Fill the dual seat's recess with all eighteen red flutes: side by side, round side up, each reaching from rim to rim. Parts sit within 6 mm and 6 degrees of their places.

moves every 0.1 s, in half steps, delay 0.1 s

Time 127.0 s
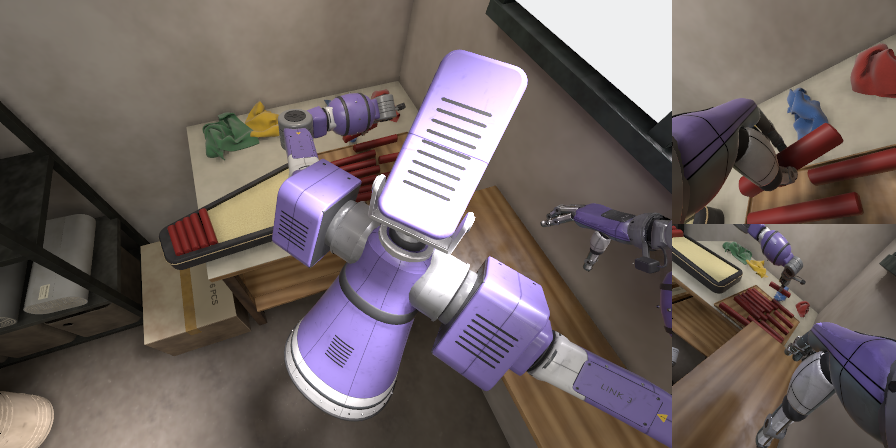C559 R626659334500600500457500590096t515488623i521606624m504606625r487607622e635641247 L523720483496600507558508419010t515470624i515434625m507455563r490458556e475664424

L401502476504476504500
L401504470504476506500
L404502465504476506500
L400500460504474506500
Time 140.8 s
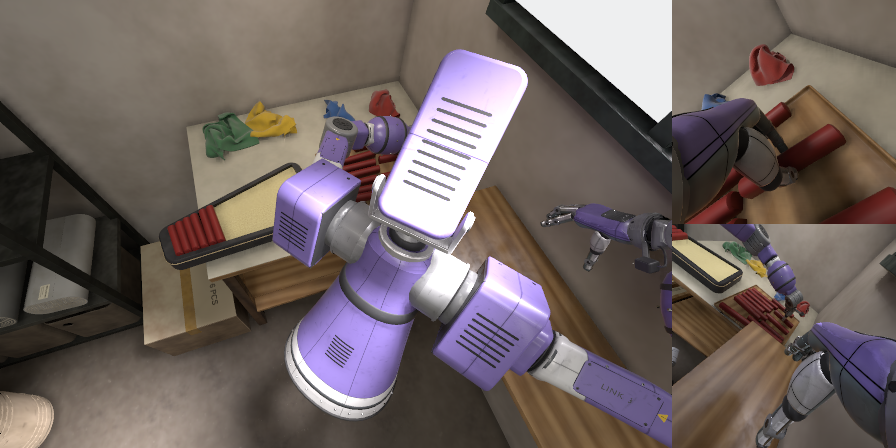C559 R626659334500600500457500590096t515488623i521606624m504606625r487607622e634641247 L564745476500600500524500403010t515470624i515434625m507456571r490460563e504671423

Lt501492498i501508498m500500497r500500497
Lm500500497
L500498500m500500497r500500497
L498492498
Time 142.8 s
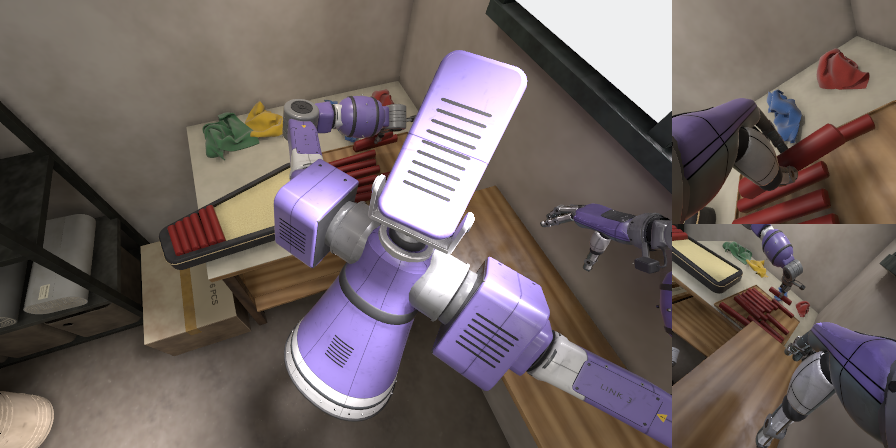C559 R626659334500600500457500590096t515488623i521606624m504606625r487607622e635641247 L535720473497600506545507411010t515470624i515434625m507455563r490457556e479658425

L395500484506474504500
L393502478506472504500
L395504476504472504500e437488474
L399502476504472506500
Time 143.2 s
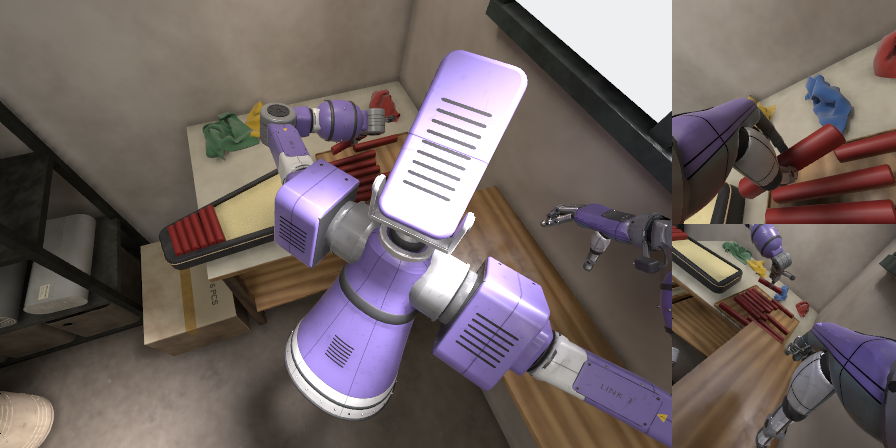C559 R626659334500600500457500590096t515488623i521606624m504606625r487607622e635641247 L513720470494599509561511422010t515470624i515434625m507455563r490457556e464658421

L399502476504472506500
L402504468504472506500
L404500465506470506500
L404500461506470508500
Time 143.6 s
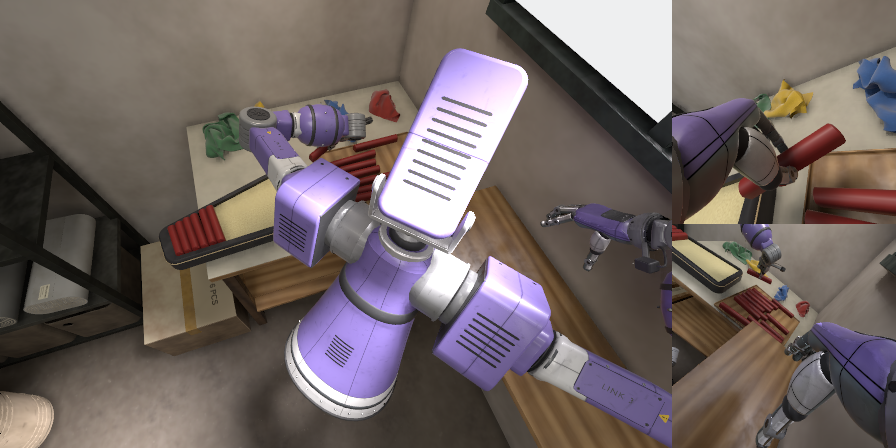C559 R626659334500600500457500590096t515488623i521606624m504606625r487607622e634640247 L489720463487599511577517439010t515470624i515434625m507455563r490457556e449655413

L406500459504470508500
L408502455504470508500
L409500451504470508500
L411496445502468508500
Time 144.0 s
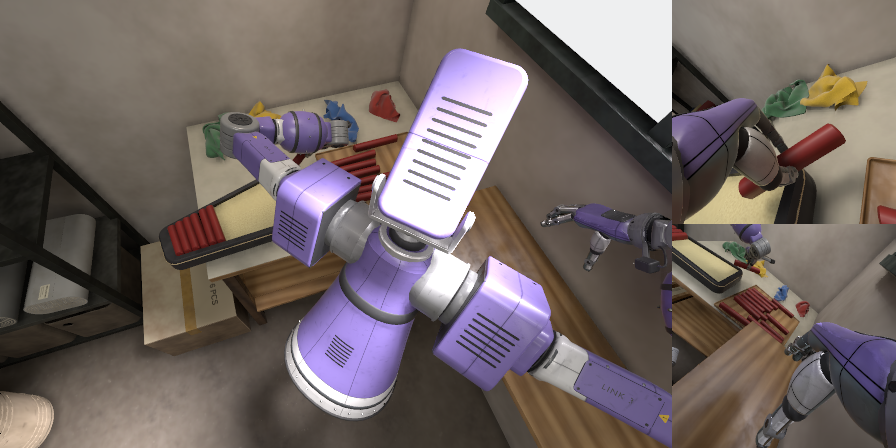C559 R626659334500600500457500590096t515488623i521606624m504606625r487607622e634640247 L472721455480597511586523455010t515470624i515434625m507455563r490457556e441653408

L411492441502468508500
L415494441502468508500
L415502439502466508500
L421506440501466510500e470488464
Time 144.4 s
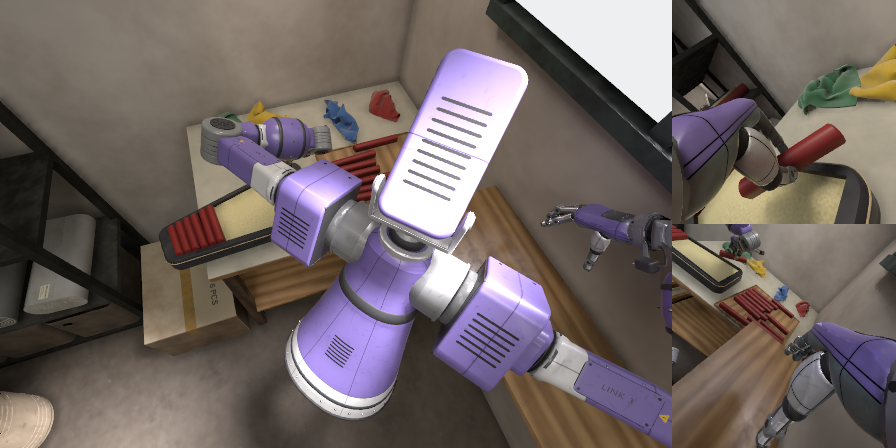C559 R626659334500600500457500590096t515488623i521606624m504606625r487607622e634640247 L453719443473596508593528476010t515470624i515434625m507455563r490457556e433649399

Re500502500 L423506438501466510500
L426502434499466510500e474490462
L430496430499464510500
L436500426497464510500
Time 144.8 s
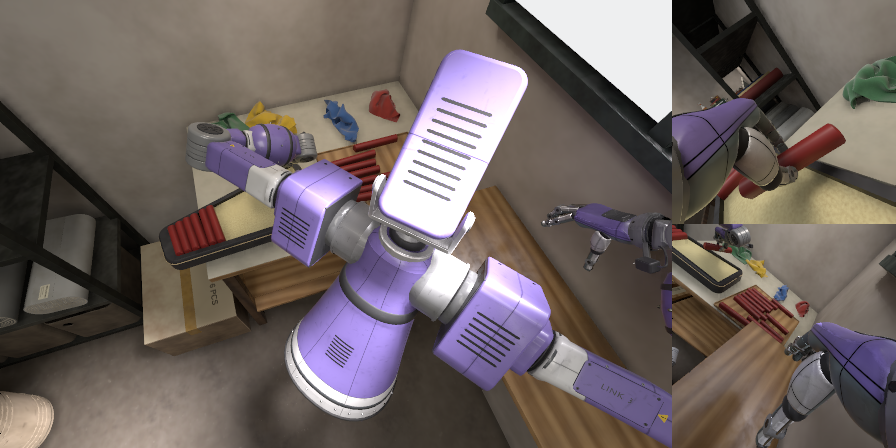C559 R626659334500600500457500590096t515488623i521606624m504606625r487607622e634641247 L437720429465594501594535499010t515470624i515434625m507455563r490457556e427646391

L440502427497466510500
L442504427497466510500
L444504427497466510500e484490467
L452506429498466508500
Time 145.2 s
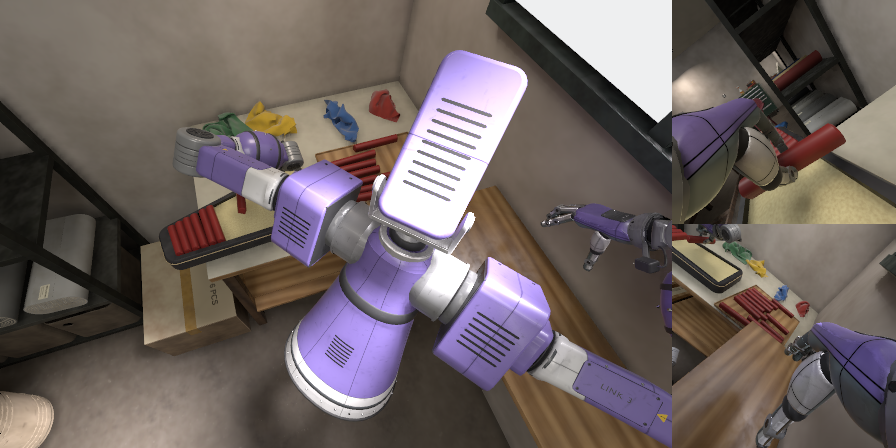C559 R626659334500600500457500590096t515488623i521606624m504606625r487607622e635641247 L424720413460591490589541522010t515470624i515434625m507455563r490457556e423643384

L460508432498466508500
L467510444496472508500
L474514460498478506500
L485520475e496514494
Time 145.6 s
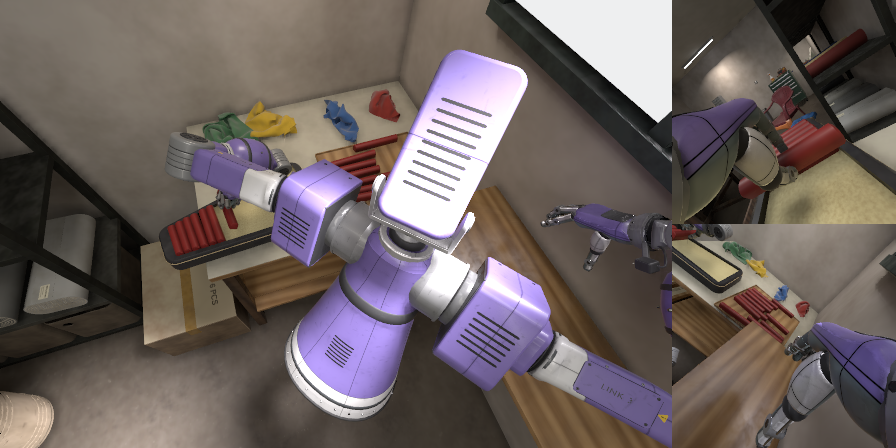C559 R626659334500600500457500590096t515488623i521606624m504606625r487607622e634641247 L416722400458589480579546539010t515470624i515434625m507455563r490457556e421641379

L493524488e496524494
L498522496
L498518500498500500500e500516502
L500510502
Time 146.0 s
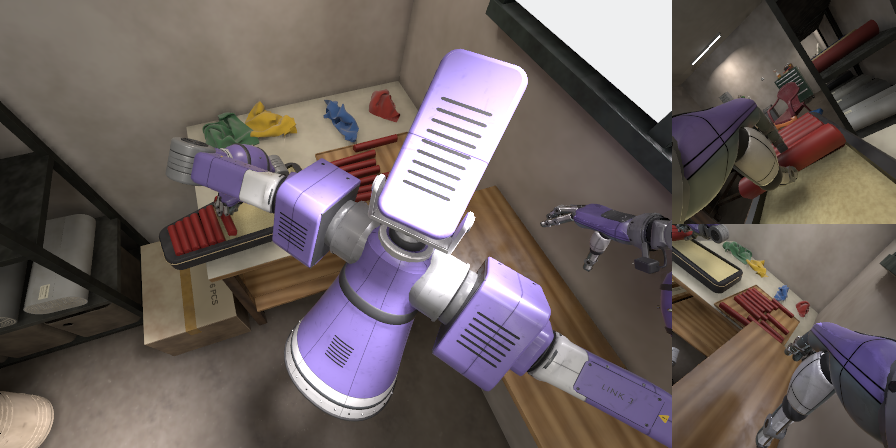C559 R626659334500600500457500590096t515488623i521606624m504606625r487607622e634640247 L414727397458588478578547542010t515470624i515434625m507455563r490457556e421645379

hold
hold
hold
L498502500
L498506500
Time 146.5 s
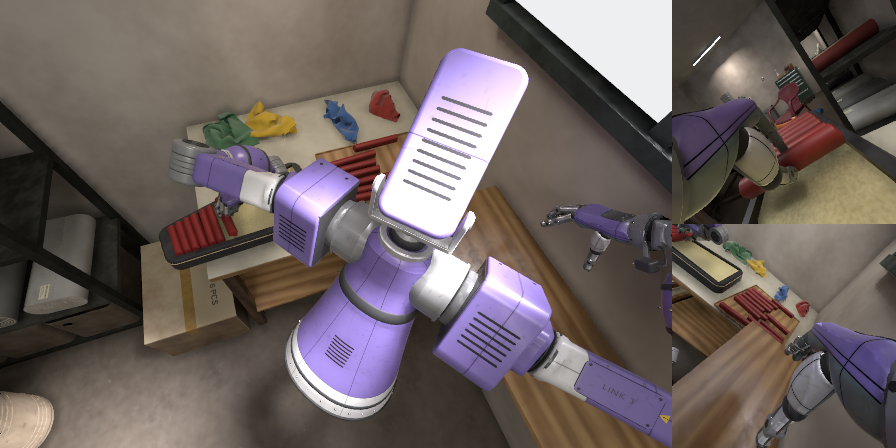C559 R626659334500600500457500590096t515488623i521606624m504606625r487607622e634640247 L414728397458588478578547542010t515470624i515434625m507455563r490457556e421646379

L498510500
L498514500500502498500e502508502
L498516502
L500518500e500514500
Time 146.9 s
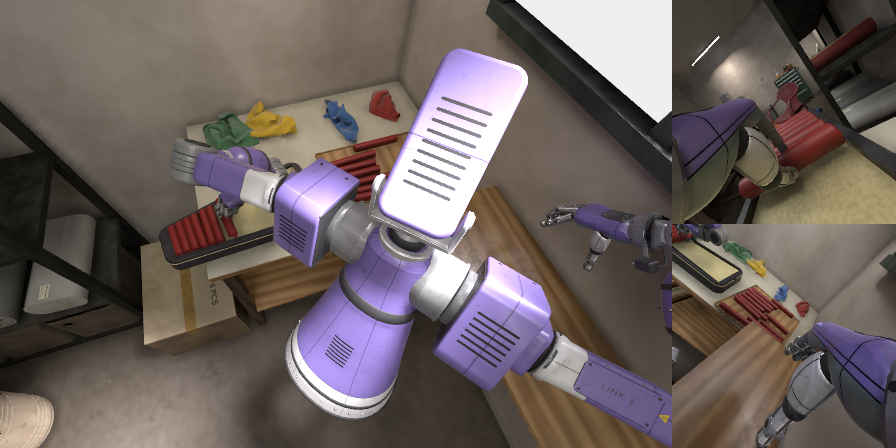C559 R626659334500600500457500590096t515488623i521606624m504606625r487607622e634640247 L414730397459588478578547541010t515470624i515434625m507455563r490457556e421646380

L500514500
L498510500
hold
hold
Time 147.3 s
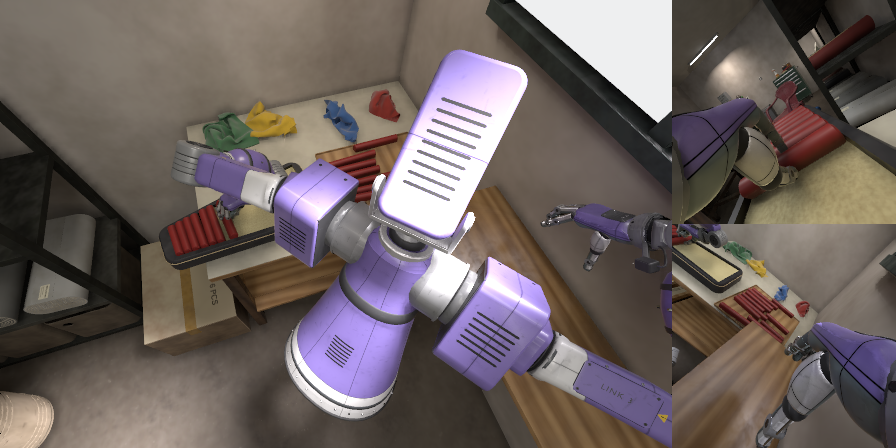C559 R626659334500600500457500590096t515488623i521606624m504606625r487607622e634641247 L413733397459589478578546541010t515470624i515434625m507455563r490457556e421648381

hold
L500498500t501496499i501504499
L500496500t501500500i500501500
L500496500t500501500i500499500
L500496502t500502500i500498500
Lt499502500i500498500
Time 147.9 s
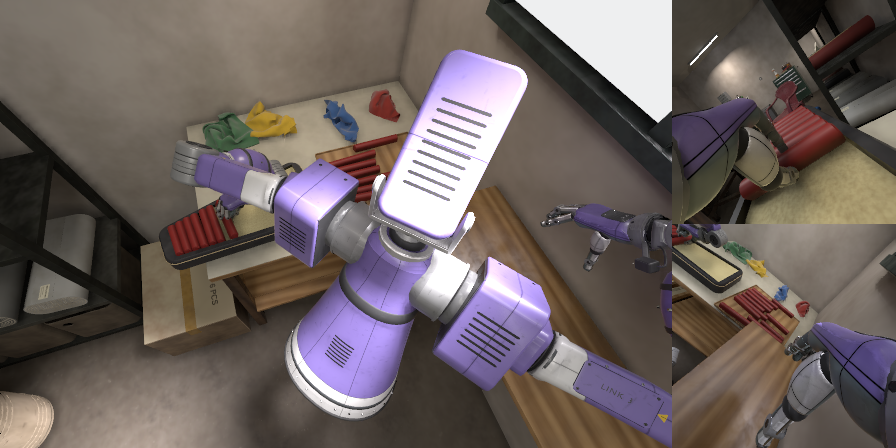C559 R626659334500600500457500590096t515488623i521606624m504606625r487607622e634641247 L413732397459589478578546541012t516472624i515433625m507455563r490457556e421648380

Lt500503500i500497500
Lt500504500i500498500m500501505r500502504
Lt500503500m500501506r500503506
Lm500500506r500502508
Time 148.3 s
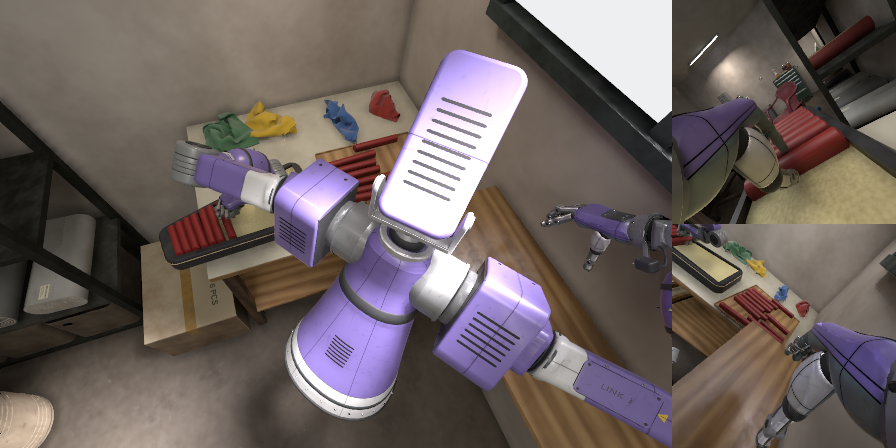C559 R626659334500600500457500590096t515488623i521606624m504606625r487607622e634641247 L413732398459589478578546541016t515474624i515431625m507456564r490458557e421648380

L498500500m499500506
L496498498m499500505r500500504e502492504
L494498496m500500502
L494498496m500500502
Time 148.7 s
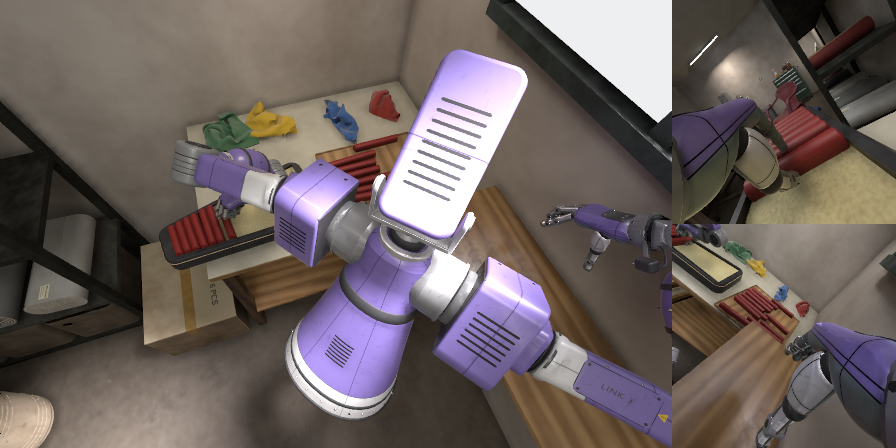C559 R626659334500600500457500590096t515488623i521606624m504606625r487607622e634641247 L413732397459589478578546541018t515476624i515430625m506456572r490460565e421648380

L490500493e500492498
L490498493
L490500493m500500501
L490500493e500490500
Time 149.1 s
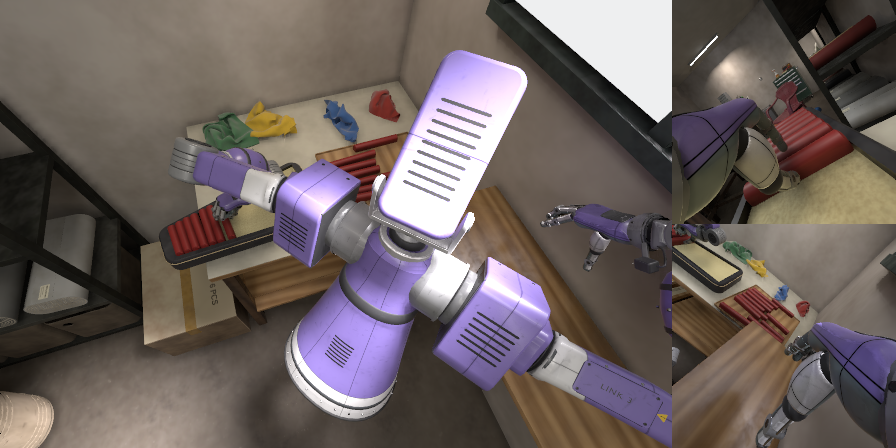C559 R626659334500600499457500590096t515488623i521606624m504606625r487607622e635641247 L411732396459588478578547541018t515476624i515430625m506456574r490460566e421646380

L490502495
L494500500
hold
hold
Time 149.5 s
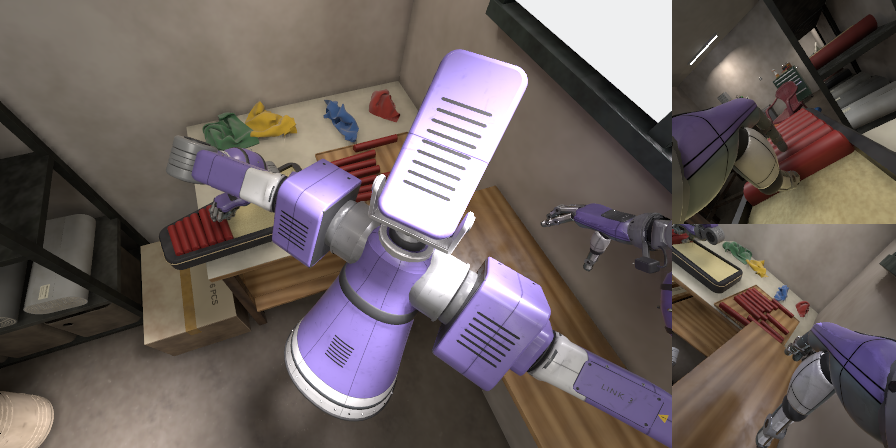C559 R626659334500600500457500590096t515488623i521606624m504606625r487607622e634641247 L410732395459589478578546541018t515476624i515430625m506457574r490460566e421644380

hold
L500496500
L502492500
L504484502
L506478504
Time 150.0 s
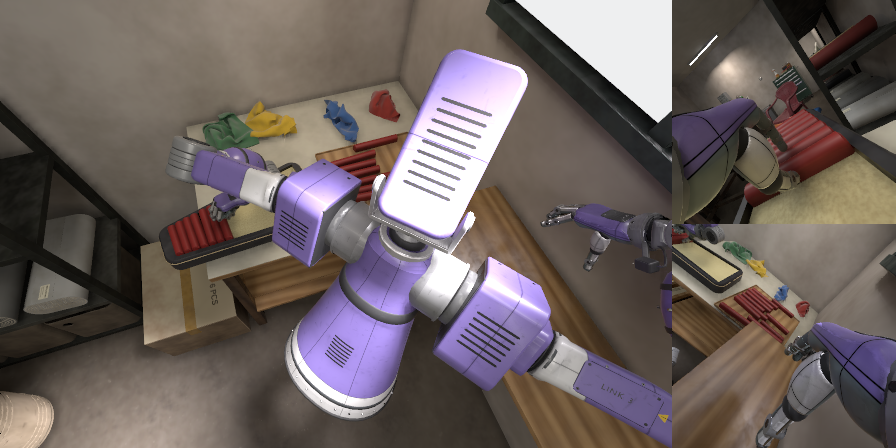C559 R626659334500600500457500590096t515488623i521606624m504606625r487607622e634641247 L410731395459589478578546541018t515476624i515430625m506457574r490460566e421644379

L511470513500502500500
L519468525500506498500
L529474548500518496500
L540486564502528494500
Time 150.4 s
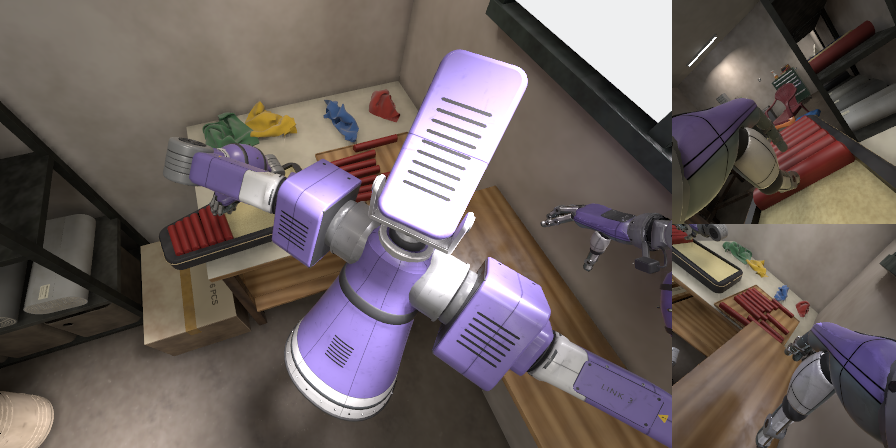C559 R626659334500600500457500590096t515488623i521606624m504606625r487607622e634641247 L412725398459589479579546540018t515476624i515430625m506457574r490460566e420643377

L552494575502532492500
L562496578502532492500
L568496578502532492500
L572496578502532492500
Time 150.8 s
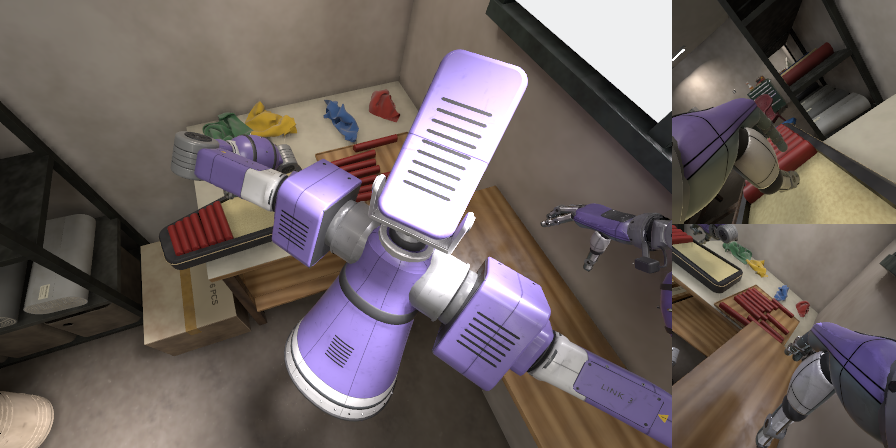C559 R626659334500600500457500590096t515488623i521606624m504606625r487607622e634641247 L422723413460591489588541523018t515476624i515430625m506457574r490460566e423644384

L576496572503530490500
L580496569503530490500
L583498565500532492500
L581498563500532492500
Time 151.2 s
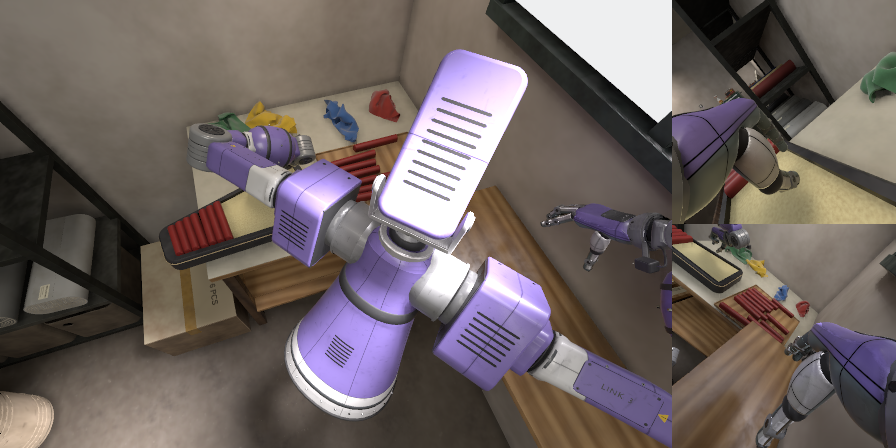C559 R626659334500600500457500590096t515488623i521606624m504606625r487607622e634641247 L440722431466594499594534500018t515476624i515430625m506457574r490460566e430649395

L585500559500530492500
L591500557501530490500
L594500547498530492500
L596496543498530492500e544510543
